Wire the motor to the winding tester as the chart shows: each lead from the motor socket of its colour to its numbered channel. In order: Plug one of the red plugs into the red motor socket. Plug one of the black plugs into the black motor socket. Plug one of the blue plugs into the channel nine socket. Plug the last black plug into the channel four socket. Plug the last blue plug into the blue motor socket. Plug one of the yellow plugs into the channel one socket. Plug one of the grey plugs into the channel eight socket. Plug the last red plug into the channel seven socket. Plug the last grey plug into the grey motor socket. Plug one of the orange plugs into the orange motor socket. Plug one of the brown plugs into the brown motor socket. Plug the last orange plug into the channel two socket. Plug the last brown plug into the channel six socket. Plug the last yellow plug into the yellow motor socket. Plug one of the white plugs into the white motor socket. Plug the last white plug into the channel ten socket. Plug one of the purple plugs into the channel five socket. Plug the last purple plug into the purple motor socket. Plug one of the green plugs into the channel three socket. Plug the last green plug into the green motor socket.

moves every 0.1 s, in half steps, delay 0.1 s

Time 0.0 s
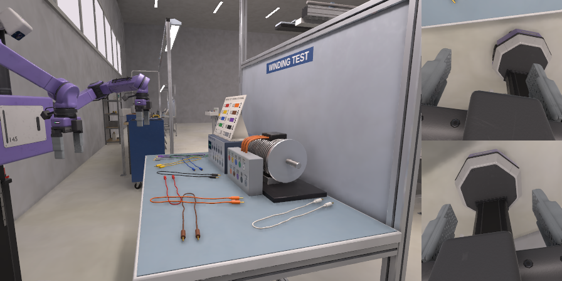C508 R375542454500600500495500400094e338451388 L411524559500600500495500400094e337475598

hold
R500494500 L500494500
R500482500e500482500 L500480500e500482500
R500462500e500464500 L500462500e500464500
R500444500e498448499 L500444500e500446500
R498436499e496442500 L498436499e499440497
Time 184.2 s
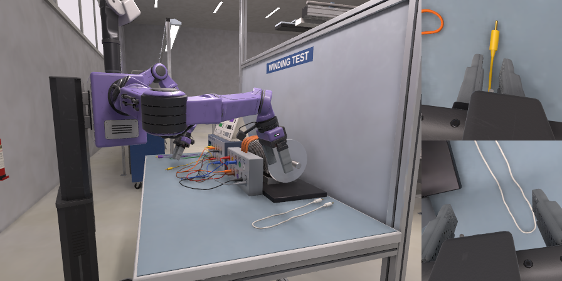C508 R556549434533594507521500402094e476502372 L449574577465586464427500569022e428454582

hold
L486516492500496500500
L474534482500494500500
L464550474500492500500
L465556472501494498500
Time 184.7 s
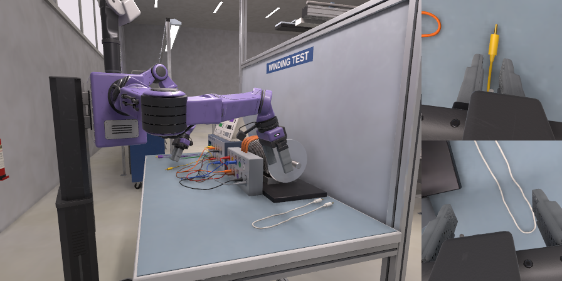C508 R556549434533594507521500402094e476502372 L446577575466586463426500567022e428455582

L473550475501496498500
L481538481
L490522489
hold
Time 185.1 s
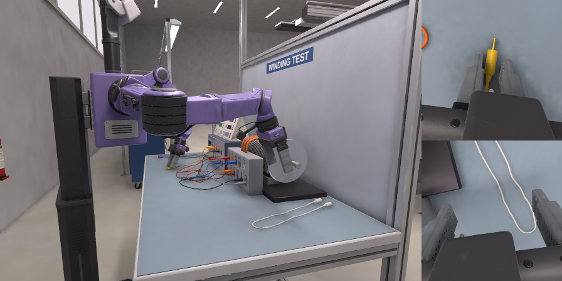C508 R556549434533594507521500402094e476502372 L442585572467587462424500566022e429459583

hold
L498500499
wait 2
L500500500500500500478
hold
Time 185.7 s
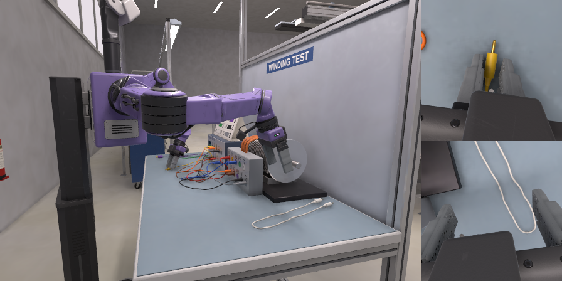C508 R556549434533594507521500402094e476502372 L442585571468587462424500565022e430460584

hold
hold
L506484501500496500500
L517456503500490500500e487470490
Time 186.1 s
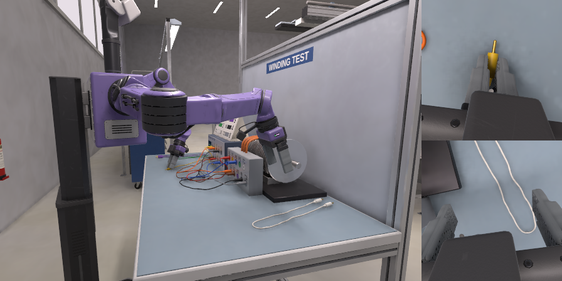C508 R556549434533594507521500402094e476502372 L442585571467587462424500565011e430460584

L530440497500478500500
L538440483500466500500
L543452467499458502500
L543462460497452501500
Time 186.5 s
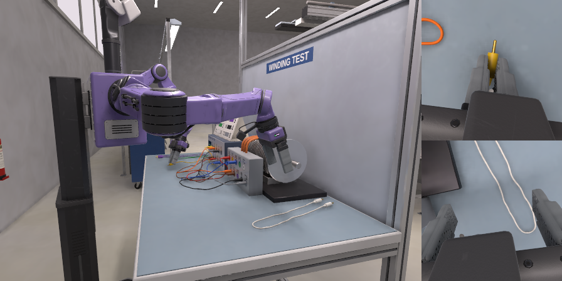C508 R556549434533594507521500402094e476502372 L446578571472587460418500557011e427454582

L542470457497450501500
L543474456498450499500
L541476455500450500500
L544478454500450500500e490478485
